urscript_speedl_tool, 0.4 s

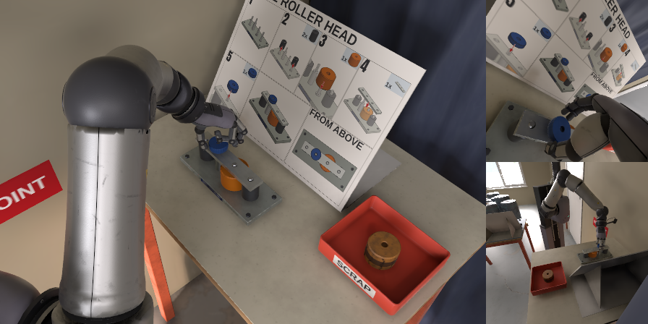R -45 661 640, 0 100 0, 97 0 25, 46, tips 13 10 105, 20 69 106, 5 69 106, -8 34 53. Base. Camera 747, 0 75 67, 100 0 0

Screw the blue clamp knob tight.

speedl(in_tool([-0.001, -0.002, 0.001, 0.00, -0.01, -1.96]), a=5)
rq_move(109)
set_thumb([0.000, 0.000, 0.000])
set_index([0.000, 0.000, 0.000])
set_middle([0.000, 0.000, 0.000])
set_ring([0.000, 0.000, 0.003])
set_base([0.000, 0.000, 0.000])
